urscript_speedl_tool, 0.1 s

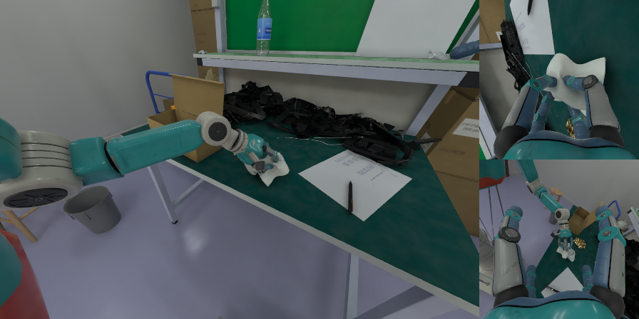R 256 -18 186, -88 35 31, 43 35 83, 126, tips 0 -73 123, 72 0 123, 0 72 123, -72 0 123. L 95 289 394, 73 62 27, -17 55 -82, 14, tips 0 17 123, 12 0 123, 0 -11 123, -11 0 123. Camera 354, 0 59 81, 100 0 0

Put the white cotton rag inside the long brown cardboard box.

speedl(in_tool([0.000, 0.000, 0.000, 0.00, 0.00, 0.00]), a=5) # right
rq_move(0) # right
set_thumb([0.000, 0.000, 0.000]) # right
set_index([0.000, 0.000, 0.000]) # right
set_middle([0.000, 0.000, 0.000]) # right
set_ring([0.000, 0.000, 0.000]) # right
speedl(in_tool([0.066, -0.150, -0.178, 0.04, -0.06, -0.10]), a=5) # left
rq_move(255) # left
set_thumb([0.000, 0.000, 0.000]) # left
set_index([0.000, 0.000, 0.000]) # left
set_middle([0.000, 0.000, 0.000]) # left
set_ring([0.002, 0.000, 0.012]) # left
